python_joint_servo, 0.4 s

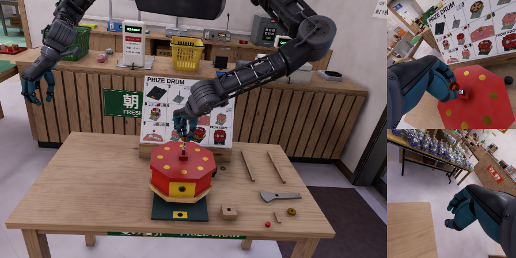R joints -24 50 -8 130 7 -70 62, 387 -341 1142, 0 0 -100, 92 -38 0, 22, tips 15 29 124, 24 66 126, 7 65 125, -10 41 66. L joints 54 47 -101 105 95 -54 -88, 278 127 1048, 0 1 -100, 70 71 1, 20, tips 15 -28 124, 24 -63 125, 7 -63 125, -10 -42 56. Torso joints 698. Base. Camera 1081 281 1516, -87 -14 -47, -21 97 10
right.servo_j([-0.423, 0.871, -0.134, 2.260, 0.129, -1.216, 1.085])
right.gripper.move(0.022)
right.move_thumb(0.015, 0.029, 0.124)
right.move_index(0.024, 0.066, 0.126)
right.move_middle(0.007, 0.065, 0.125)
right.move_ring(-0.010, 0.041, 0.066)
left.servo_j([0.934, 0.822, -1.762, 1.826, 1.656, -0.941, -1.540])
left.gripper.move(0.020)
left.move_thumb(0.015, -0.028, 0.124)
left.move_index(0.024, -0.063, 0.125)
left.move_middle(0.007, -0.063, 0.125)
left.move_ring(-0.010, -0.042, 0.056)
torso.move(0.698)
base.move(0.000, 0.000, 0.000)

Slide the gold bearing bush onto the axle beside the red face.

right.move_ring(-0.010, 0.040, 0.065)
left.servo_j([0.898, 0.781, -1.761, 1.748, 1.666, -0.932, -1.581])
left.gripper.move(0.006)
left.move_thumb(0.016, -0.040, 0.121)
left.move_index(0.023, -0.056, 0.123)
left.move_middle(0.006, -0.057, 0.123)
left.move_ring(-0.010, -0.043, 0.056)
